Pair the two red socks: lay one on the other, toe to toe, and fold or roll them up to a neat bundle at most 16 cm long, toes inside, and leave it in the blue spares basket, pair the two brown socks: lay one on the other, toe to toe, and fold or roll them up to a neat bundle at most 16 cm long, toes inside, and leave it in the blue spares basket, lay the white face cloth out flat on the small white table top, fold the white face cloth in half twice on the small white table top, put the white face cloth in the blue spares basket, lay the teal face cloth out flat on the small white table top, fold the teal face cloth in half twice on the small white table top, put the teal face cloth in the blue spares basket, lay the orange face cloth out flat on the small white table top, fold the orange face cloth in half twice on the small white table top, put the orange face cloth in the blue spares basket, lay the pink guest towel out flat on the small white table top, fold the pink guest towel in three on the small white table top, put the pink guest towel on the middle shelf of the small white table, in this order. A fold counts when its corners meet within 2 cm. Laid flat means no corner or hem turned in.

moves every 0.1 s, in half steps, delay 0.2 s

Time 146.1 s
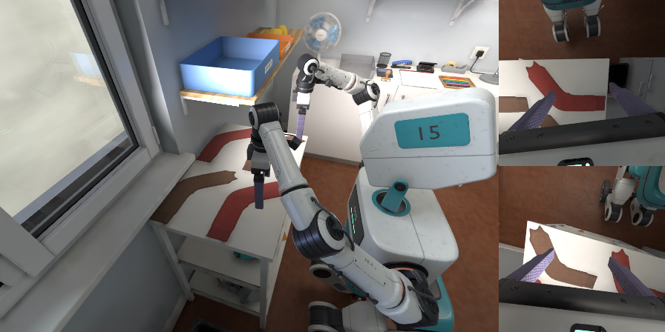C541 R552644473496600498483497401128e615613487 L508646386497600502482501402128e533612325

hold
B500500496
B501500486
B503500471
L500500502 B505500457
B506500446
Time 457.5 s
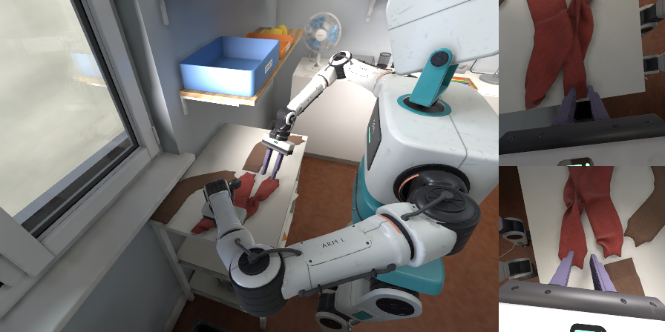C541 R515684444473593474423496564038e590589502 L481689373503599510595501468029e502600297

hold
hold
hold
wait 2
R502500498 L500502502
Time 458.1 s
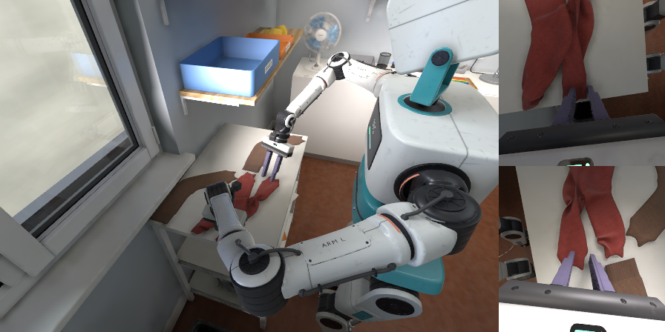C541 R515686444473593474423496564034e588590501 L481690373502599510595501468029e503600297

R505504494 L500504504
R505506494 L500506504
R502508496 L500506502
R500508498 L500506500
R500508500 L500508500
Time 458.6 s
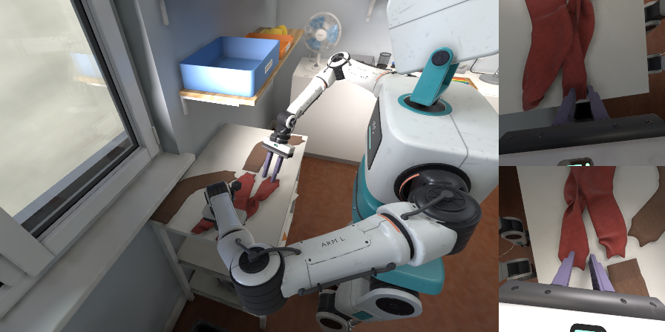C541 R515687443473593474423496564034e588590501 L481691374502599510595501468029e503601298

R500506500500500500483 L500508500500500500490
L500506500500500500490
L500506500500500498490
L502508500500500498492
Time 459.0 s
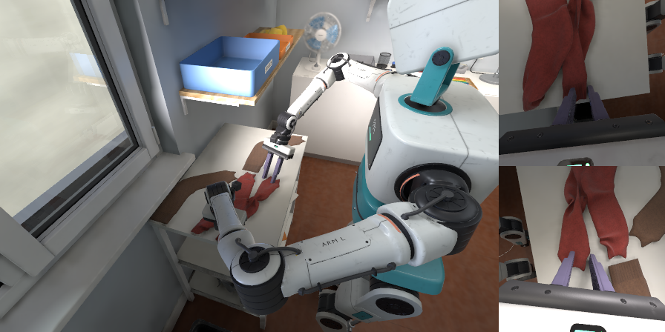C541 R516688443473593474423496564034e588591501 L481691374502599510595502468029e502601298

R500504502502500500497
L502508498
R500506502
hold
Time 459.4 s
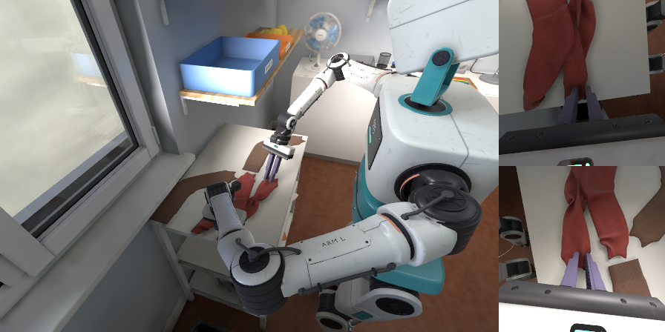C541 R516688443473593474423496564016e588591501 L481691374502599510595502468019e502601298

R500508502500500500492 L502508498498500498493
R500508502500500500492 L502508498498500498493
R502506502500500498495
hold
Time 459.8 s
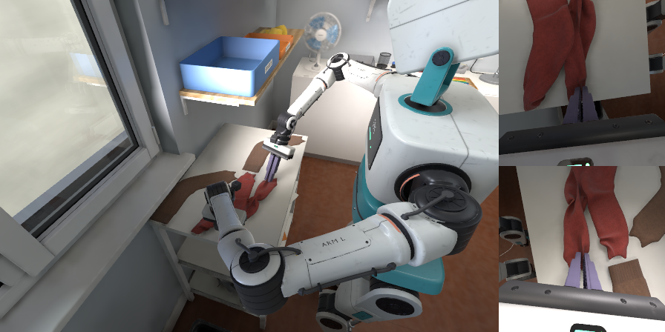C541 R515688443473593474423496564006e588591501 L481691374502599510595502468004e502601298

R500508502
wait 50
L500502500500500500500
hold
L498502500
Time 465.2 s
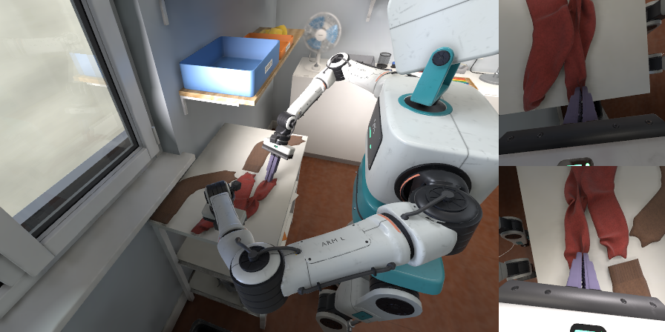C541 R515688443474593474423496564003e587591501 L481691374502599510595501468004e502601299

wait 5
L500502500500500500504
hold
hold
L500502502500500500495
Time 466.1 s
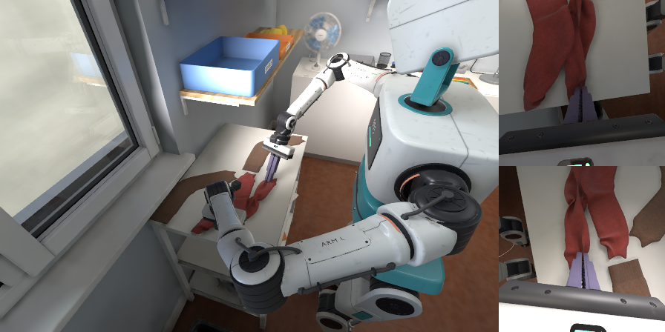C541 R515688443474593474423496564003e587591501 L481691374502599510595502468004e502601298

hold
hold
hold
hold
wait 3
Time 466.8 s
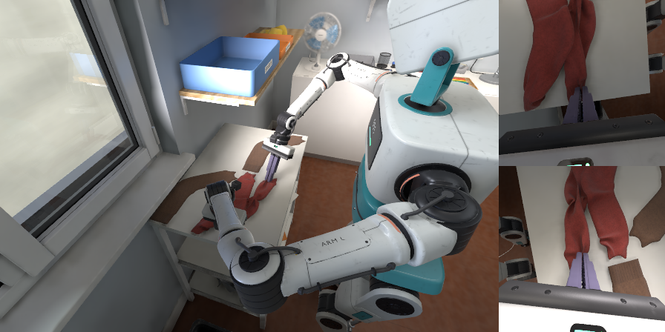C541 R515688443474593474423496564003e587591501 L481691374502599510595502468004e502601299

hold
hold
R515500496500498500500 L521502490500502498500
R529492489 L542500480
R534472486500496500500 L551478475500502498500
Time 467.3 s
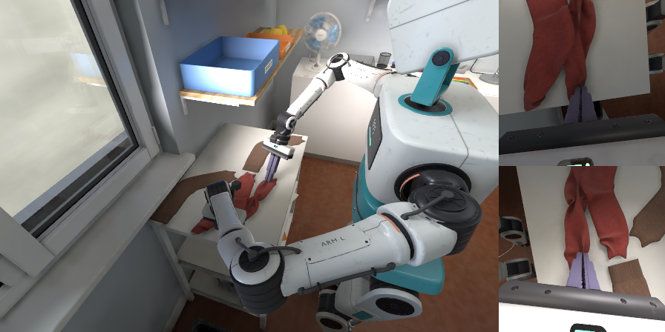C541 R516688443474593474423496564003e587591501 L481691374502599510595502467003e502601299

R532450487 L549450475500504498500
R523432492500498500500 L534430484
R513422495 L515420492498504500500
R498422496500502498500e514464503 L494416497496506500500
